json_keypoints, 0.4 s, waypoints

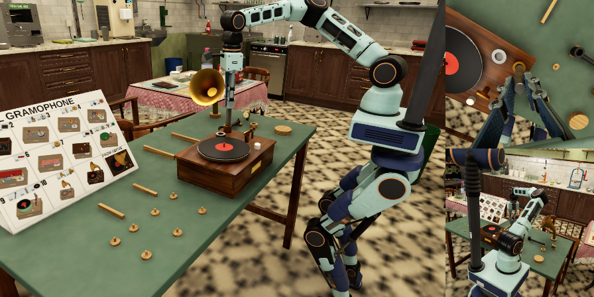R 519 283 213, 0 0 -100, 69 -72 0, 19. Base. Camera -4 1244 530, 45 -79 -42, -86 -50 3
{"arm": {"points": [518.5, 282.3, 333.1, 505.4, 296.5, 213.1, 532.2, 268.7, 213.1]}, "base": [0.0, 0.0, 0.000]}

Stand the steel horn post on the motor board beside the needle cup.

{"arm": {"points": [519.0, 286.1, 331.0, 507.7, 297.1, 211.0, 529.4, 274.9, 210.9]}, "base": [-0.1, 0.1, 0.000]}
